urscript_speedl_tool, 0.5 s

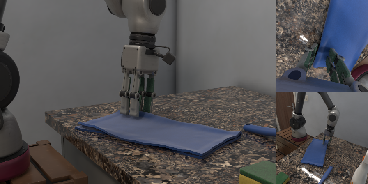R -6 280 1067, -10 99 -13, -62 -16 -77, 38. Camera 308, 0 22 98, 100 1 0

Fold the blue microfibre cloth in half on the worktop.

speedl(in_tool([0.000, -0.011, -0.112, 0.00, -0.01, 0.00]), a=5)
rq_move(43)
